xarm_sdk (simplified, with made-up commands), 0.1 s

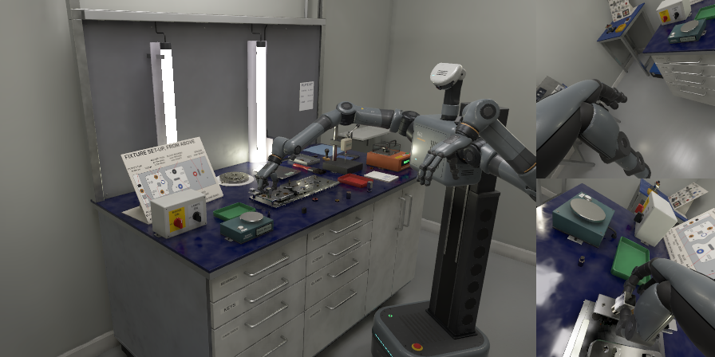R 752 -227 63, -7 10 -99, 96 29 -4, 6, tips 16 30 107, 25 61 109, 6 45 63, -14 43 56. L 406 451 326, 0 0 -100, -100 0 0, 96, tips 17 13 122, 29 -106 123, 6 -107 125, -18 -107 121. Base. Camera 1212 1513 733, -24 -92 -32, -97 25 0
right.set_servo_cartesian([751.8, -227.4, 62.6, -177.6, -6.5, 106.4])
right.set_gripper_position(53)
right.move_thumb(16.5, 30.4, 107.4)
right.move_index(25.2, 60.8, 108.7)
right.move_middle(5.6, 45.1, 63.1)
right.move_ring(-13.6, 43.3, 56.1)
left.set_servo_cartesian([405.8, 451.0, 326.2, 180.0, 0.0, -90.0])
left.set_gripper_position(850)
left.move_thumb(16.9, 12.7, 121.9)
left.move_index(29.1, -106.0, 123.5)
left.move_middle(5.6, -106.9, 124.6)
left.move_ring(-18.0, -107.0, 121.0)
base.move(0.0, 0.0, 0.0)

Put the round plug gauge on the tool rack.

right.set_servo_cartesian([752.1, -227.4, 60.7, -177.7, -6.4, 106.4])
right.set_gripper_position(0)
right.move_thumb(19.0, 43.6, 101.8)
right.move_index(24.2, 48.5, 101.9)
right.move_middle(5.6, 45.2, 63.1)
right.move_ring(-13.4, 43.4, 56.1)
left.set_servo_cartesian([404.8, 451.3, 326.4, 180.0, 0.0, -90.0])
